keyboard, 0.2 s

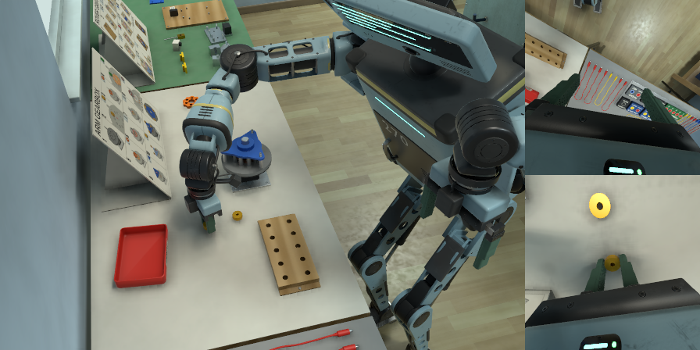R -178 1052 930, 1 100 0, 47 0 -88, 26. L 280 673 560, 0 100 0, 49 0 -87, 110. Base. Camera 1894, -2 69 73, 100 4 0

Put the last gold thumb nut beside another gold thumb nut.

R> f4 x26
